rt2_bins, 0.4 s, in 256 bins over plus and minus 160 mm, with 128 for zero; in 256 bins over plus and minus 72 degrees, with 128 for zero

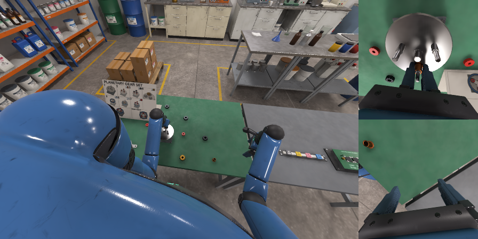R 561 -170 120, 6 6 -100, 100 -2 6, 94. L 441 377 78, 29 6 -96, -21 98 0, 20. Base. Camera 92 38 818, 50 31 -81, 53 -85 0

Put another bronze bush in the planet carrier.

0 128 128 128 128 128 128 0 127 128 137 128 128 128 168 128 128 128
